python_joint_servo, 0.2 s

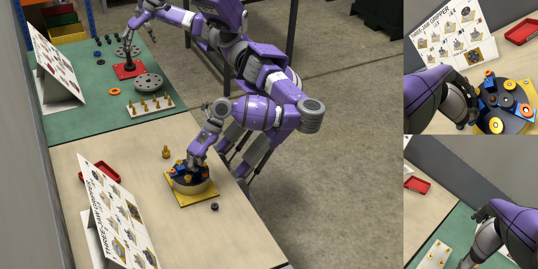R joints 132 48 -51 125 -94 115 -109, 422 -156 331, 0 0 -100, 100 0 0, 96, tips 15 -12 123, 21 106 124, 4 106 125, -13 107 122. L joints 141 97 -104 130 62 -74 56, 427 390 125, -1 0 -100, -94 -33 1, 17, tips 16 -31 123, 24 -63 125, 5 -63 124, -10 -42 56. Torso joints 358. Base. Camera 887 1447 1211, -32 -70 -64, -90 43 -2
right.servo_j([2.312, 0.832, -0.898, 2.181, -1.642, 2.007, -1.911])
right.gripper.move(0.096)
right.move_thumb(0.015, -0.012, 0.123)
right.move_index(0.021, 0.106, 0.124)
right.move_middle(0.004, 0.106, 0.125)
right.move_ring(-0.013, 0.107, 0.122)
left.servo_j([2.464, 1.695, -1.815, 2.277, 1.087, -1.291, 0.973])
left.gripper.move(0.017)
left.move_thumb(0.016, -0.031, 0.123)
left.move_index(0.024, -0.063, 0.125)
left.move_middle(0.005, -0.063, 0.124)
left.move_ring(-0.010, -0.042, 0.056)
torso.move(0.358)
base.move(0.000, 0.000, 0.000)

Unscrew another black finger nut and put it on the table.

right.servo_j([2.311, 0.833, -0.898, 2.181, -1.642, 2.006, -1.912])
left.servo_j([2.412, 1.520, -1.794, 2.296, 0.982, -1.639, 1.596])
left.gripper.move(0.003)
left.move_thumb(0.019, -0.062, 0.109)
left.move_index(0.021, -0.045, 0.119)
left.move_middle(0.005, -0.048, 0.118)
